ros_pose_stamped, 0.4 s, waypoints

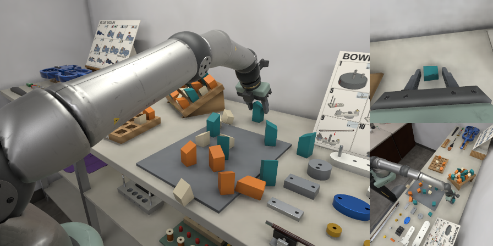R 476 -716 53, 19 -46 -87, -92 -39 1, 54. Base. Camera -256 -128 406, 85 -34 -41, -38 -92 -4
pose: {position: {x: 0.4763, y: -0.7162, z: 0.0526}, orientation: {x: 0.806, y: -0.533, z: 0.212, w: 0.145}}
gripper: {position: 0.0538}
base: {forward: 0.0000, left: 0.0000, turn_left: 0.000}

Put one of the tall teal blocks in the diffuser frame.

pose: {position: {x: 0.4763, y: -0.7162, z: 0.0506}, orientation: {x: 0.806, y: -0.534, z: 0.213, w: 0.145}}
base: {forward: 0.0000, left: 0.0001, turn_left: 0.000}
